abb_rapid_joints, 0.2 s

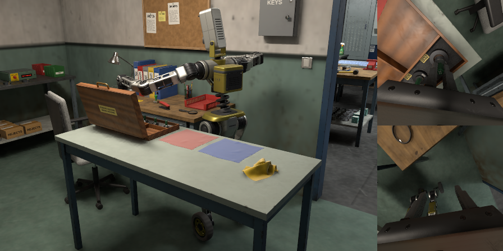R joints 103 73 -103 122 -87 87 -127, 360 -298 172, 0 1 -100, -9 -100 -1, 68. L joints 52 56 -40 65 65 -96 45, 484 489 89, 0 0 -100, 72 -69 0, 13. Torso joints 468. Base. Camera -1657 1439 680, 78 -55 -30, -58 -82 -1
T_ROB_R: MoveAbsJ [102.9,73.2,-102.7,122.2,-87.0,87.3,-126.5], vmax, fine, tool0;
T_ROB_R: g_MoveTo 68.3;
T_ROB_L: MoveAbsJ [52.2,56.4,-40.1,64.9,65.0,-96.2,44.6], vmax, fine, tool0;
T_ROB_L: g_MoveTo 13.4;
Set_torso [467.7];
Set_base [0.0,0.0,0.0];

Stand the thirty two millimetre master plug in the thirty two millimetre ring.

T_ROB_R: MoveAbsJ [102.9,73.2,-102.7,122.2,-87.0,87.3,-126.6], vmax, fine, tool0;
T_ROB_L: MoveAbsJ [51.5,56.1,-40.2,64.5,64.8,-95.3,44.4], vmax, fine, tool0;
T_ROB_L: g_MoveTo 6.6;
